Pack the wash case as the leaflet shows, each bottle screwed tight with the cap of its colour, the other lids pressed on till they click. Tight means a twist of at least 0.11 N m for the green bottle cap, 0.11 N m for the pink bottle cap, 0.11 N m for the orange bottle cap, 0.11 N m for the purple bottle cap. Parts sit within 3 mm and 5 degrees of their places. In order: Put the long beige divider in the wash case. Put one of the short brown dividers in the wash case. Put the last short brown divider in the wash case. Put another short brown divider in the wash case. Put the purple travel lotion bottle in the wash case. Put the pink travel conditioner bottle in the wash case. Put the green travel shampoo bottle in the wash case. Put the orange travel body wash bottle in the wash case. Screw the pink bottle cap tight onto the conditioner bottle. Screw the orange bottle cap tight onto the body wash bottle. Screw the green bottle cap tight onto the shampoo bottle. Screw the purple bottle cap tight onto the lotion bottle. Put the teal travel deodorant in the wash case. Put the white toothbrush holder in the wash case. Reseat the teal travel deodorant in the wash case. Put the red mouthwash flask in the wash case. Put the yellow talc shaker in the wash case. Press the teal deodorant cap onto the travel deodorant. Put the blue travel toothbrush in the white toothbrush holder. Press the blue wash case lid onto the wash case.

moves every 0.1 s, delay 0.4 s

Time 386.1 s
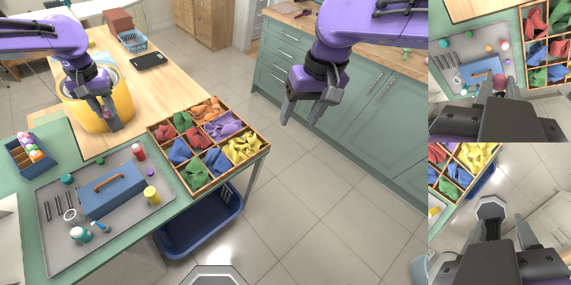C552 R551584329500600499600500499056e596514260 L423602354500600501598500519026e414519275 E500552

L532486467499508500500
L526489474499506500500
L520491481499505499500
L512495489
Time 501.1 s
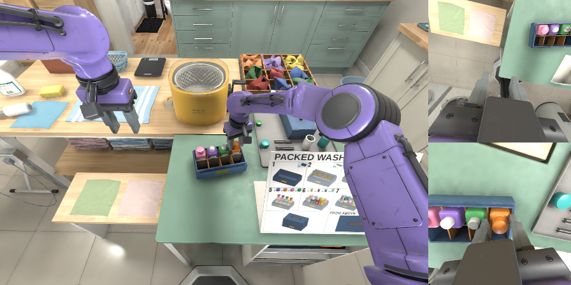C552 R523656365500600500592500540039e559556305 L447591329500600501600500500041e425505254 E500552

R506448492500504500500e513466486
R508445489499506500500e515464483
R510444488499507500500e515464481
R511444487499508500500e513465479
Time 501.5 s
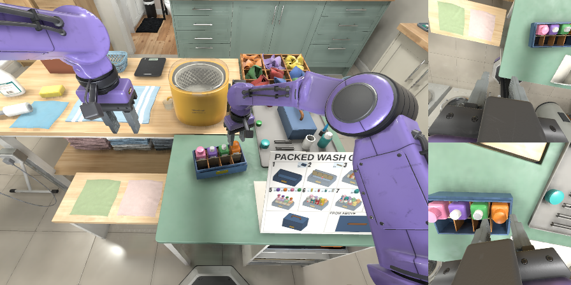C552 R524646365500600500592500540039e560550303 L447591329500600501600500500041e425505254 E500552

R511444487499509500500e512466477
R511445487499509500500e512469477
R512447487499509500500e511472477
R515452483499509500500e513473475
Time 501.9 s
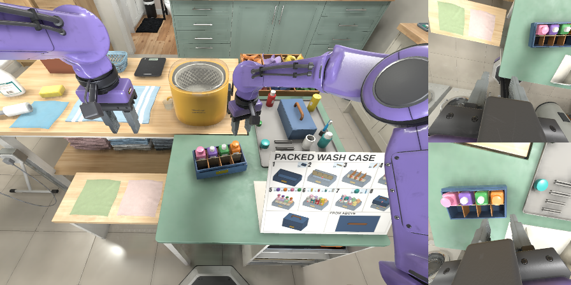C552 R526627362500600500594500533039e565538297 L447591329500600501600500500041e425505254 E500552

R518459477499509499500e516474472
R524467470499509499500
R529475463500509499500
R533480459500509500500
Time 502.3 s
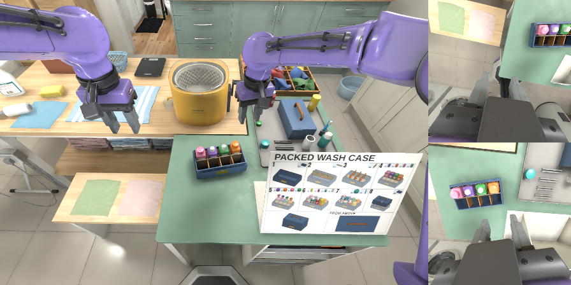C552 R530609357500600500597500523039e569526289 L447591329500600501600500500041e425505254 E500552

R534483457499509500500
R533485459499509500500
R530488463499508500500
R524490471499506500500
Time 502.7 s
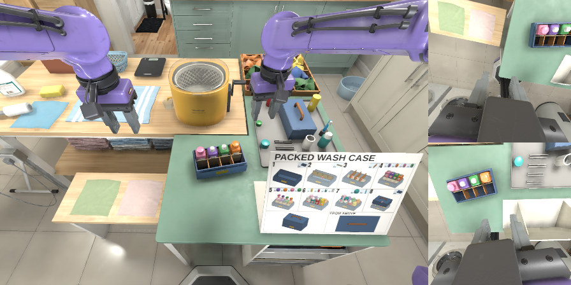C552 R538598347501600501599499513039e576517279 L447591329500600501600500500041e425505254 E500552

R518493478499505500500
R511496487
hold
hold
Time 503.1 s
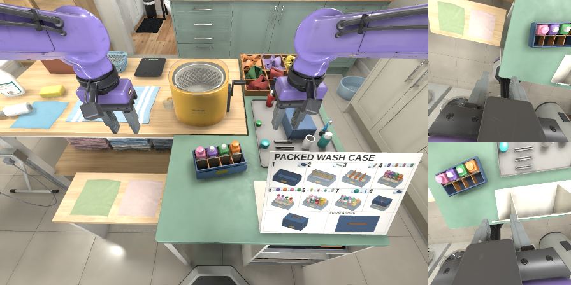C552 R549593333500600501600500503039e584511264 L447591329500600501600500500041e425505254 E500552

hold
R500500500
B500500498
B500500493
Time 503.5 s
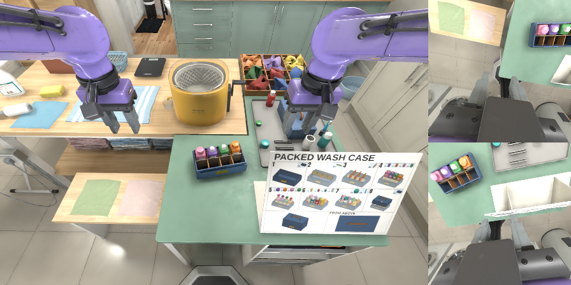C552 R553591329500600500600500500039e588509258 L447591329500600501600500500041e425505254 E500552

B500500487
B500500481
B500500476
R501500500 L501500500 B500500472
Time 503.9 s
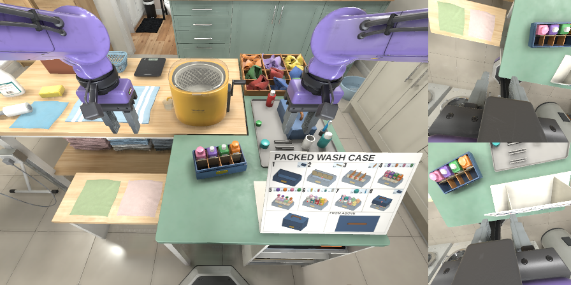C552 R553591329500600500600500500039e588509258 L447591329500600501600500500041e425505254 E500552

B500500467
B500500462
R501500499 L501500500 B500500457
B500500453
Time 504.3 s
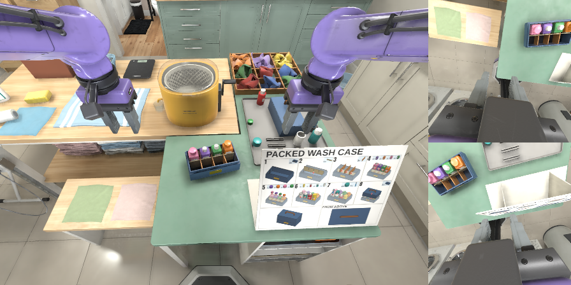C552 R553591329500600500600500500039e587509258 L447591329500600501600500500041e424505253 E500552

B500500448
B500500444
B500500440
B500500436
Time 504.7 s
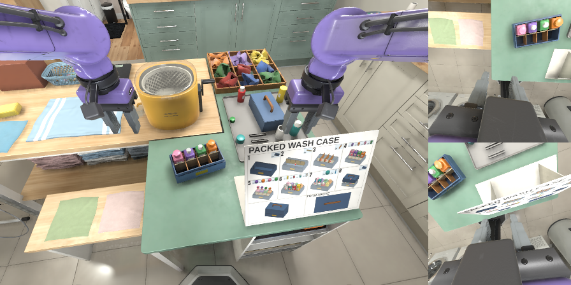C552 R553591329500600500600500500039e587509259 L447591329500600501600500500041e424505253 E500552

B500500432
L501499500 B500500429
R501500500 B500500426
B500500424
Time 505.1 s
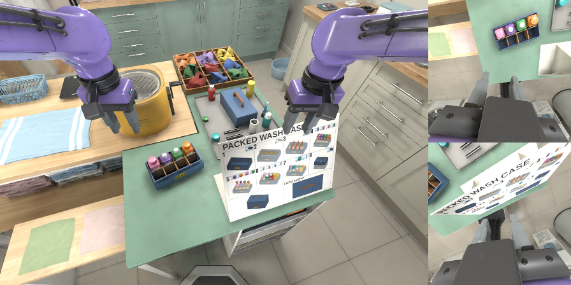C552 R553591329500600500600500500039e587509259 L447591329500600501600500500041e424505252 E500552

B500500421
L500500500 B500500419
B500500416
B500500415
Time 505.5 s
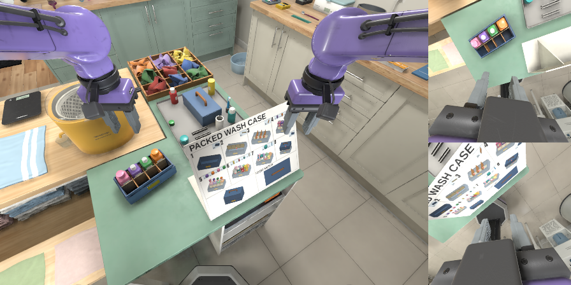C552 R553591329500600500600500500039e587509260 L447591329500600501600500500041e424505252 E500552

B500500413
B500500412
B500500411
B500500411
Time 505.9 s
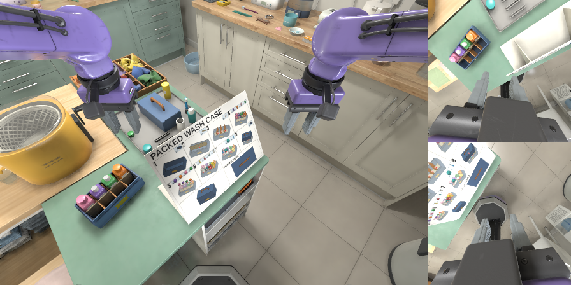C552 R553591329500600500600500500039e587509260 L447591329500600501600500500041e424505252 E500552

B500500411
B500500411
B500500412
B500500413
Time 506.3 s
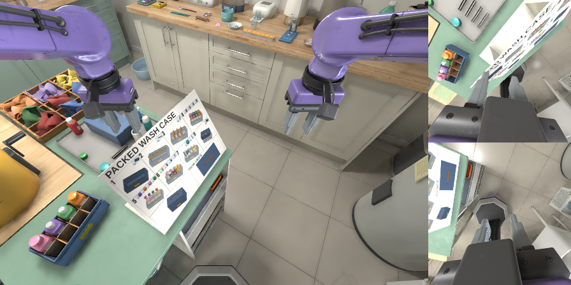C552 R553591329500600500600500500039e587509260 L447591329500600501600500500041e424505252 E500552

B500500414
R500499499 B500500415
B500500417
B500500419
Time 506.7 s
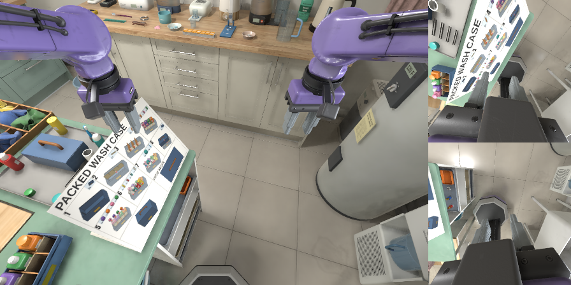C552 R553591329500600500600500500039e587509260 L447591329500600501600500500041e424505252 E500552

B500500421
B500500424
B500500427
B500500430
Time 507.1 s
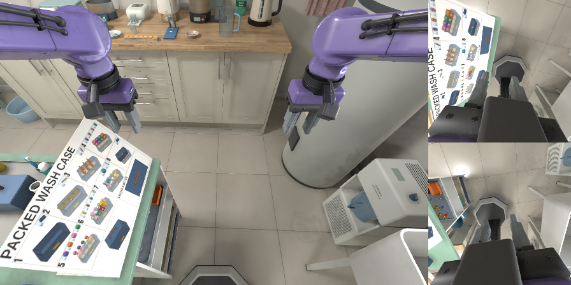C552 R553591329500600500600500500039e587509260 L447591329500600501600500500041e424505252 E500552

B500500434
B500500438
B500500442
R499500500 B500500445
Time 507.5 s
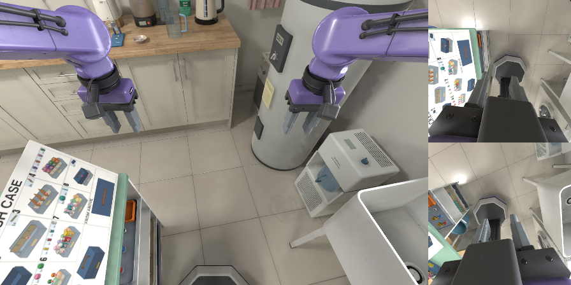C552 R553591329500600500600500500039e587509259 L447591329500600501600500500041e424505252 E500552

L499500499 B500500449
B500500454
B500500459
B500500464
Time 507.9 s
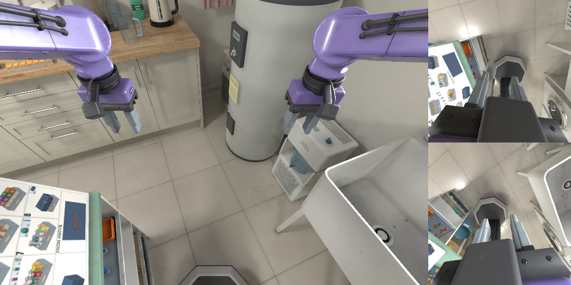C552 R553591329500600500600500500039e587509259 L447591329500600501600500500041e424505253 E500552

B500500469
R499500500 B500500474
B500500479
L499500500 B500500484
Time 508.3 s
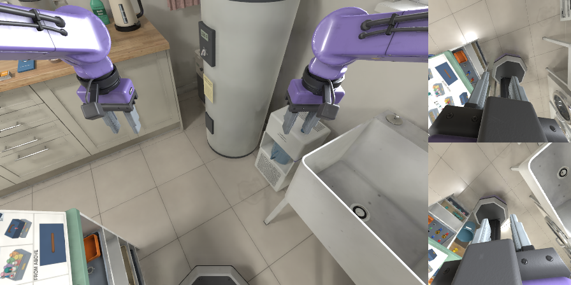C552 R553591329500600500600500500039e587509259 L447591329500600501600500500041e424505253 E500552

R499500500 B500500489
B500500494
L499500499 B503500502
B511500512
